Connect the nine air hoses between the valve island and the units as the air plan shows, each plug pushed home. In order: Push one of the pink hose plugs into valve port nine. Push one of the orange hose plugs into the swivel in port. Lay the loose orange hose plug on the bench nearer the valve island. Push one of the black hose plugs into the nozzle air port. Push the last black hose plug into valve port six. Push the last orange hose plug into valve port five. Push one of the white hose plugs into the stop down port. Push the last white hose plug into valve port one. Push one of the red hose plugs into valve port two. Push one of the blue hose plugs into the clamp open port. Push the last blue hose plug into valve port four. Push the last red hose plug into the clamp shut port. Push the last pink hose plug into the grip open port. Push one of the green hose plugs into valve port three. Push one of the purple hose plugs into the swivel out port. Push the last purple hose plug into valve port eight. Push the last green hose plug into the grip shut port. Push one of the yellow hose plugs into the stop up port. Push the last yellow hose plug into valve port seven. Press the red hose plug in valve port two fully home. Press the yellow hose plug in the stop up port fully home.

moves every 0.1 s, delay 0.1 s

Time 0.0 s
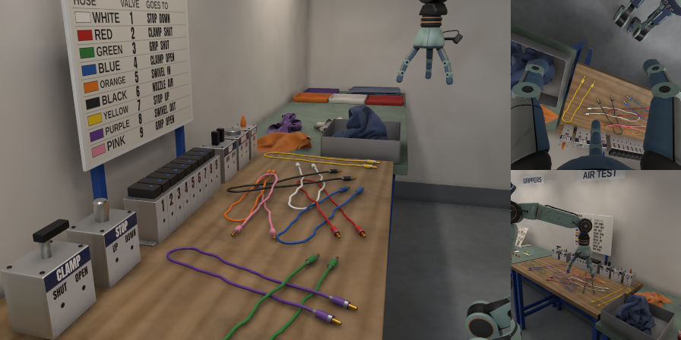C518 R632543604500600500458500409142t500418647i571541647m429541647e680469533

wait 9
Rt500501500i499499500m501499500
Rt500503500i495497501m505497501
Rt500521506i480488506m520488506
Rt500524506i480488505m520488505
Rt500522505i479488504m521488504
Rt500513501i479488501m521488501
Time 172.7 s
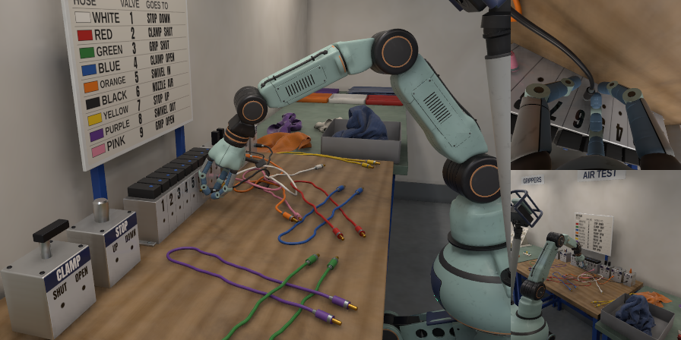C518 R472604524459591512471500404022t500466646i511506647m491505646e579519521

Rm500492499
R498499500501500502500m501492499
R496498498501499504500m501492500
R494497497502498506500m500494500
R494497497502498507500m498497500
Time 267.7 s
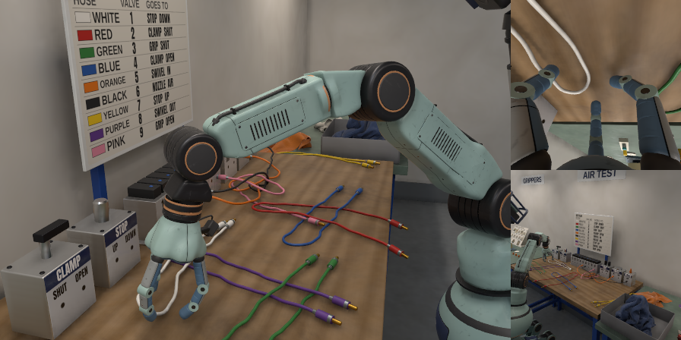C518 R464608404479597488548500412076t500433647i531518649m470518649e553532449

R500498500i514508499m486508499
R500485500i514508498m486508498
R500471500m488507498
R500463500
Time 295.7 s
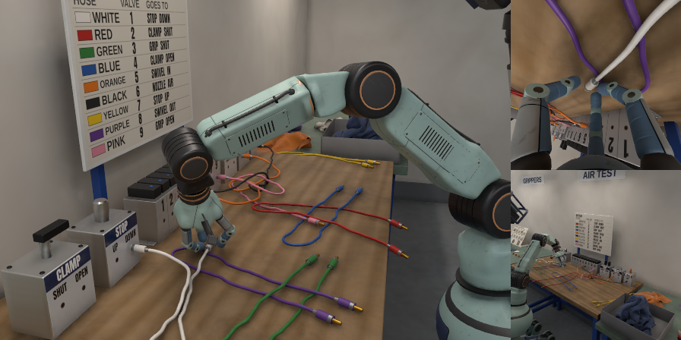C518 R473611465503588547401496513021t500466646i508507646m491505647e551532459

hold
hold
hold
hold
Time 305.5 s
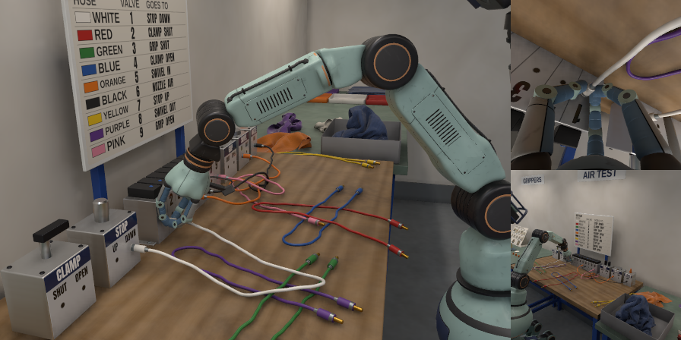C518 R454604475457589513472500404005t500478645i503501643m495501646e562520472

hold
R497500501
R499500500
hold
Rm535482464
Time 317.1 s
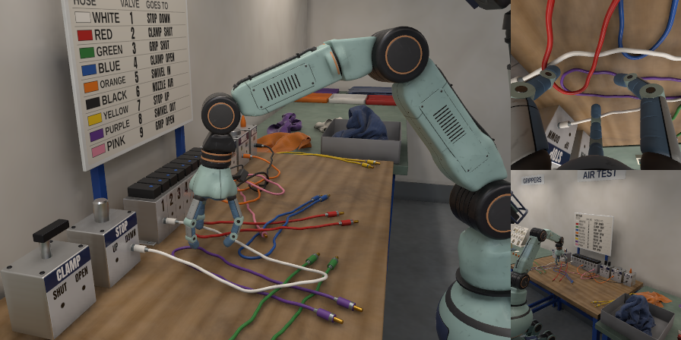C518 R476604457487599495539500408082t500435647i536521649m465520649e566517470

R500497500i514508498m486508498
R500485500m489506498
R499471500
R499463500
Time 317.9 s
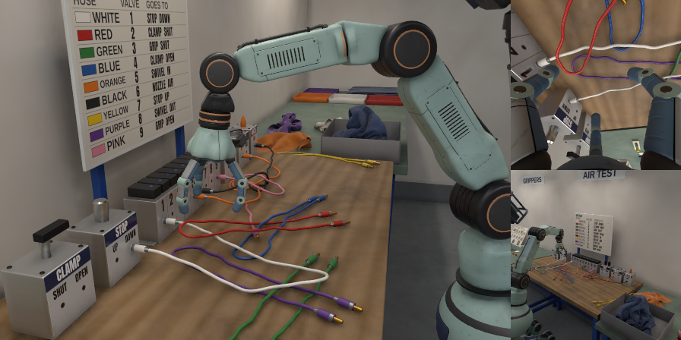C518 R476581457487599495539500408108t500433646i552530647m448530647e570515470

hold
hold
hold
Rt500512500i491495500m508495500
Rt500531500i483490500m517490500
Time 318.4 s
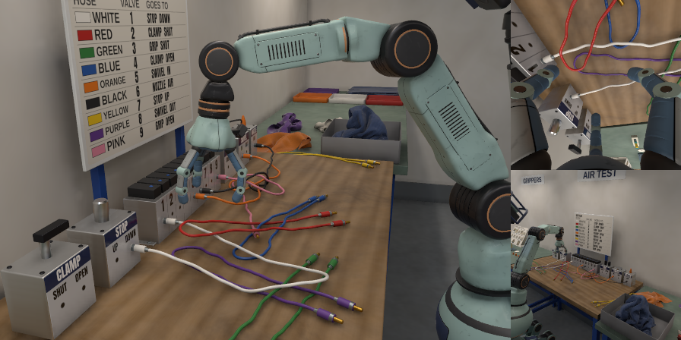C518 R476580457487599495539500408105t500436647i550529647m449529647e570515470

Rt500529500i489494503m509495504
Rt500520500i491495503m508496504
Ri491495502m508495503
Rt500503500i488493501m512493501
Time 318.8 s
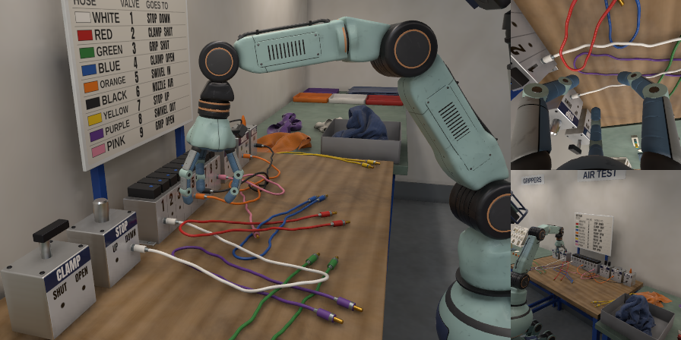C518 R476580457487599495539500408068t500464647i538522650m460523650e570515470

Ri487492500m513492500
Ri487492499m514492499
Ri486492498m514492499
Ri486492497m514492498
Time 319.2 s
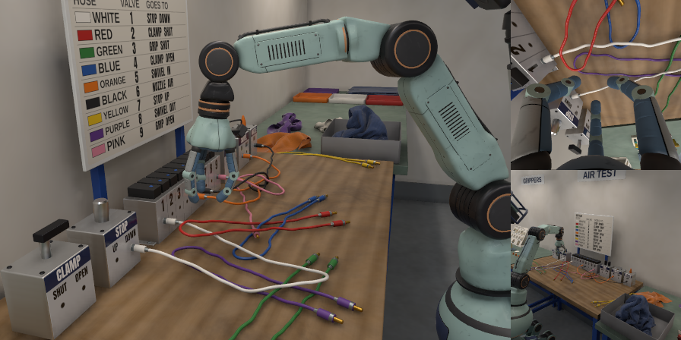C518 R476580457487599495539500408040t500466647i521512649m478513650e570515470

Rm514492497
Ri493496498
Ri497498499
R505498503500504500500
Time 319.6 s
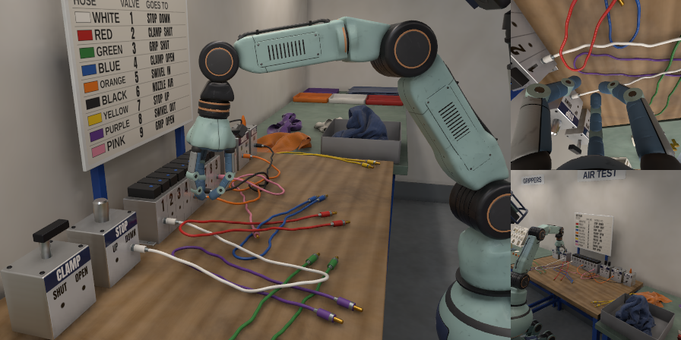C518 R476580457487599495539500408022t500466647i511506647m491505647e570515470

R513496506499509501500
R521497510499520502500
R526500513499532503500
R527503514500537503500
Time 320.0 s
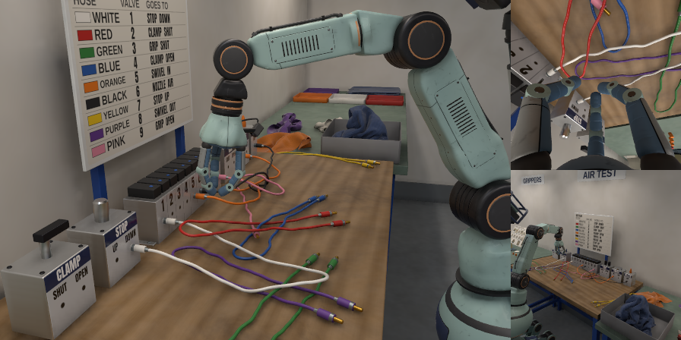C518 R484579461483599498510499401021t500466647i511506647m491505647e580509472

R528504514500538504500
R526505513501537504500
R525505512501537503500
R523506512501537502500
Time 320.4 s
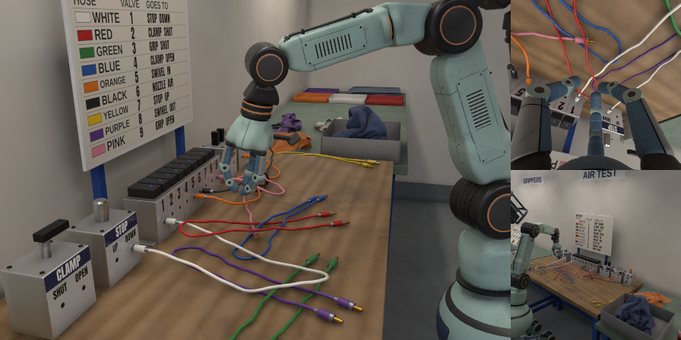C518 R495581467479597509456499410021t500466647i511506647m491505647e593504473

R523506513502537503500
R523507513503537503500
R523507513503538502500
R524508514503539501500
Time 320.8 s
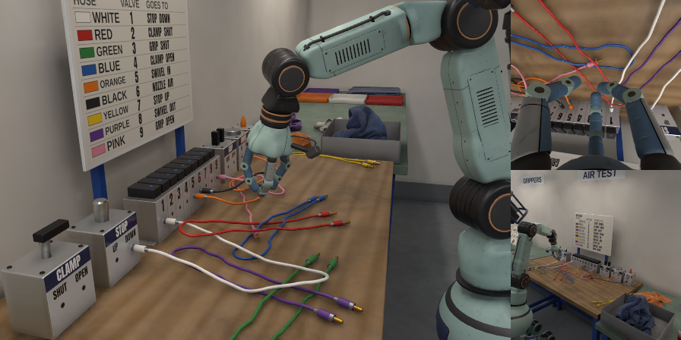C518 R504584473483596521419498442021t500466647i511506647m491505647e597503474

R525509515504539501500
R525509515505540501500
R525509516504541500500
R526510516504540499500
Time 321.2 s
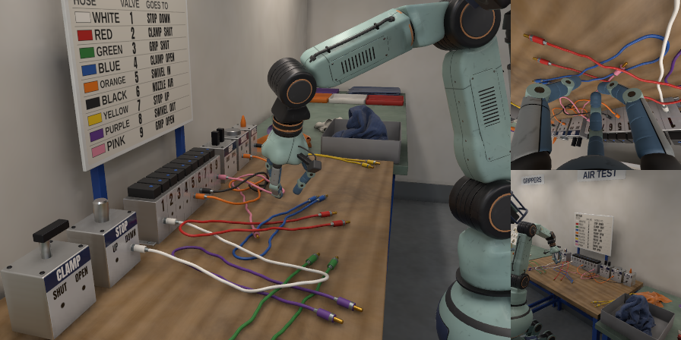C518 R517588481500594534400498505021t500466647i511506647m491505647e598503474

R527511517505540499500
R527511517505540498500
R527512518504540498500
R528514517503540497500
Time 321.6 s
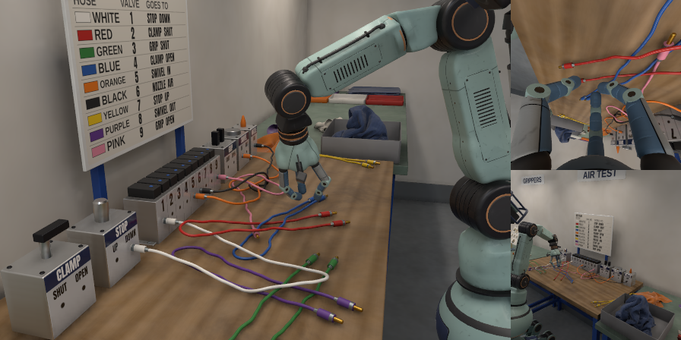C518 R529593488522592533420497561021t500466647i511506647m491505647e596503474

R530515518503540497500
R529517518503535497500
R526519516502529497500
R519517510501518498500
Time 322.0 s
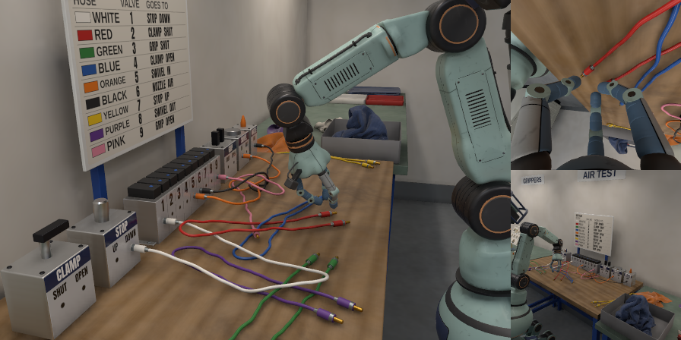C518 R542600495540589519462497592021t500466647i511506647m491505647e593504475

R510513505501507499500
R504507502
hold
hold
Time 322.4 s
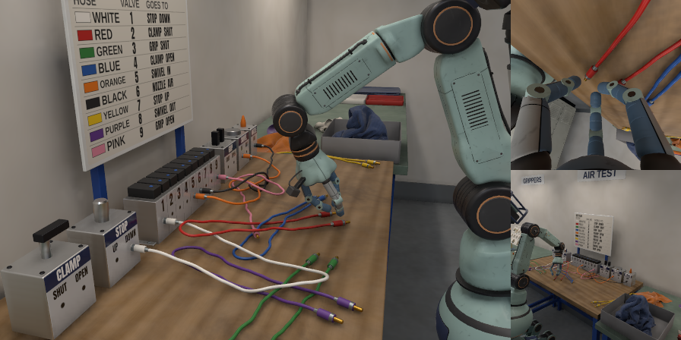C518 R545604497542589518468497595021t500466647i511506647m491505647e592504476

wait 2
R502510501500502498500
R505520503500504497500
R503520502501503498500
R501514500
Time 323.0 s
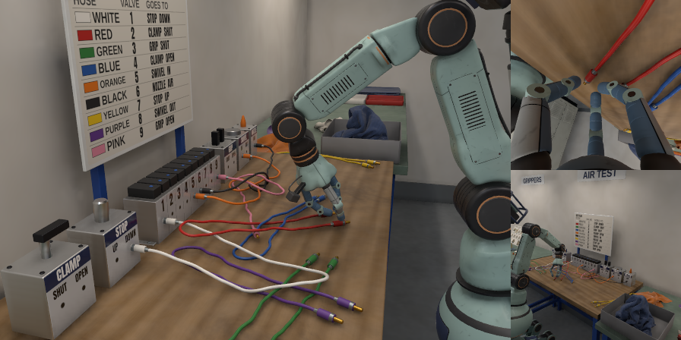C518 R546609497546587516471497596021t500466647i511506647m491505647e588506477

R501508500
R500505500
hold
Ri502501502
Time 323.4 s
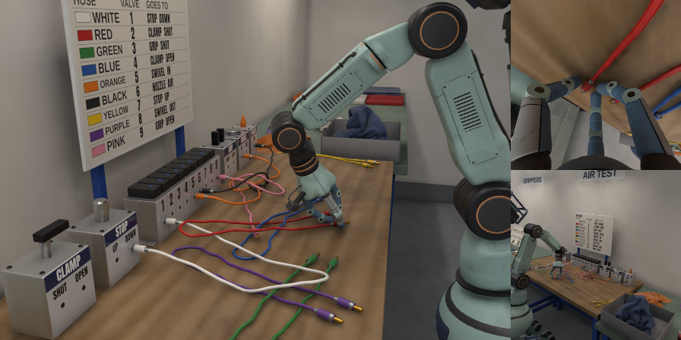C518 R546612497546587517471496596020t500466647i508505646m491505647e587507477

Ri504502503
Rt500500499i506502503
Rt500506500i501500501
Rt500512500
hold
Rt500512500
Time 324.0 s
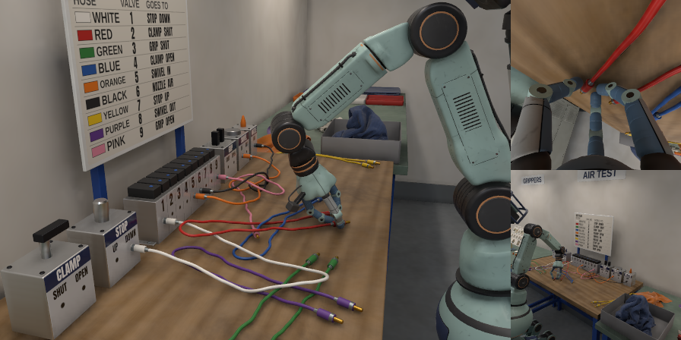C518 R546612497545587517471496596015t500472647i508505646m491505647e587507477

Rt500512500
Rt500505498i495496497m507496496
Rt500515491i481488486m521487485
Rt500524484i471481474m531481472
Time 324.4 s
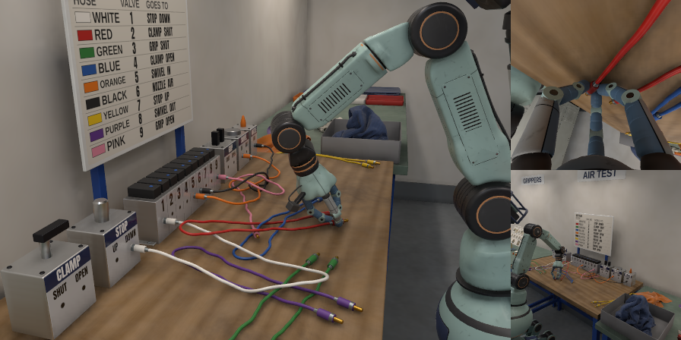C518 R546612497546587517471497596009t500481647i507506646m493505646e587507477

Rt500522487i474484478m527483477
R500502500t500517491i478486482m523485481
R500504500t500518490i477485481m524485480
R500505500t500519489i475484478m525484477
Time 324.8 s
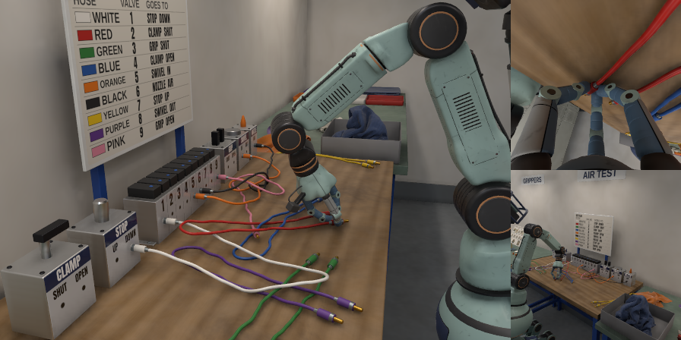C518 R546613497546587517471497596005t500482645i505505645m495504645e586507477

R500506500t500522487i472482474m528482473
Rt500525485i470480470m531480469
Rt500526484i469480469m532480467
hold
